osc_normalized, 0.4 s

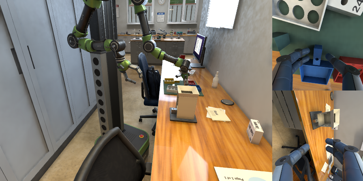R 301 -193 268, 74 16 -66, 63 18 75, 42, tips 0 -30 145, 12 29 147, -12 29 147. L 480 395 32, 18 2 -98, -39 92 -5, 42, tips 0 30 145, 12 -29 146, -12 -29 146. Base. Camera 774 -977 600, -48 78 -41, 86 52 -1

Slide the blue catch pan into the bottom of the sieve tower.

[0.000, 0.000, 0.000, 0.000, 0.000, 0.000, 0.33, 0.000, 0.000, 0.000, 0.000, 0.000, 0.000, 0.000, 0.000, 0.000, -0.002, -0.001, -0.002, 0.000, 0.000, 0.000, 0.43, 0.000, -0.028, -0.005, 0.000, 0.029, -0.001, 0.000, 0.029, -0.001, 0.000, 0.000, 0.000]
